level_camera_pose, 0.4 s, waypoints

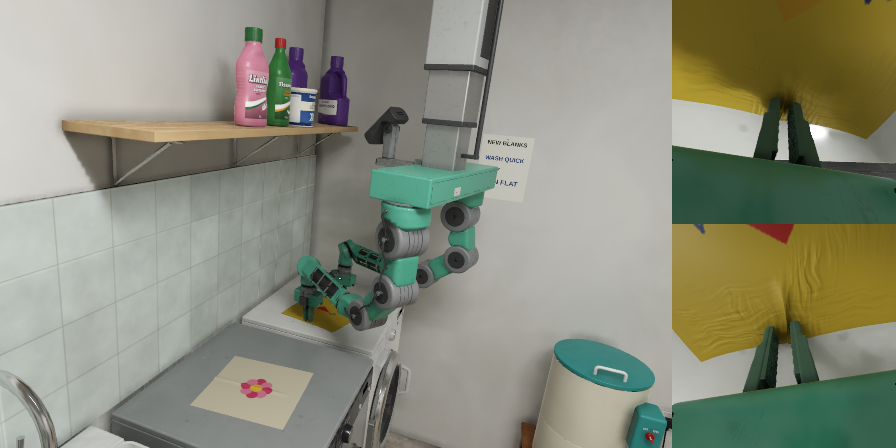R 82 841 1838, -9 99 -15, -85 0 52, 17. L -43 843 1636, 4 100 8, 86 0 -52, 12. Base. Camera 841, 2 25 97, 100 -8 0
R520710709491599485415500552017 L489711659504600508586500448012 B500500500

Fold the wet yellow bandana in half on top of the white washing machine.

R521712709490598485415499552008 L489712659504600507586500449007
